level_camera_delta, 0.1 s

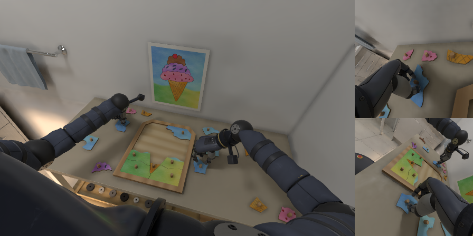R 119 609 399, 1 100 0, -97 1 25, 12, tips 15 28 124, 15 66 126, 6 43 74, -10 40 66, -21 39 59. L -262 635 644, 0 100 0, 58 0 -81, 11, tips 16 -28 124, 15 -66 125, 6 -43 74, -10 -40 66, -21 -39 59. Base. Camera 656, 2 68 73, 100 -4 0

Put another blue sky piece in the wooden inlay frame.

R500500500500500500501t500500500i500500500m500500499r500500500l500500500 L500500500500500500499t500498500i500502500m500500500r500500499l500500500 B500500500
